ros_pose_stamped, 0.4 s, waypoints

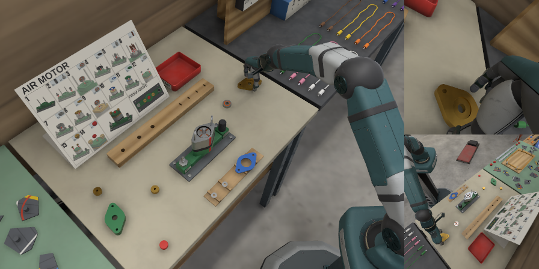R 301 -669 23, 2 1 -100, 29 -96 -1, 43, tips 15 7 125, 15 86 126, 7 43 74. Base. Camera 514 238 964, -2 -58 -82, -100 3 0
pose: {position: {x: 0.3010, y: -0.6694, z: 0.0227}, orientation: {x: -0.989, y: -0.146, z: -0.010, w: 0.006}}
gripper: {position: 0.0432}
thumb: {thumb_x: 0.0154, thumb_y: 0.0067, thumb_z: 0.1245}
index: {index_x: 0.0150, index_y: 0.0865, index_z: 0.1256}
middle: {middle_x: 0.0065, middle_y: 0.0434, middle_z: 0.0739}
base: {forward: 0.0000, left: 0.0000, turn_left: 0.000}

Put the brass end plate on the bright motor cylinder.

pose: {position: {x: 0.3022, y: -0.6692, z: 0.0141}, orientation: {x: -0.989, y: -0.147, z: -0.010, w: 0.005}}
gripper: {position: 0.0454}
thumb: {thumb_x: 0.0154, thumb_y: 0.0054, thumb_z: 0.1245}
index: {index_x: 0.0150, index_y: 0.0879, index_z: 0.1255}
middle: {middle_x: 0.0065, middle_y: 0.0434, middle_z: 0.0748}
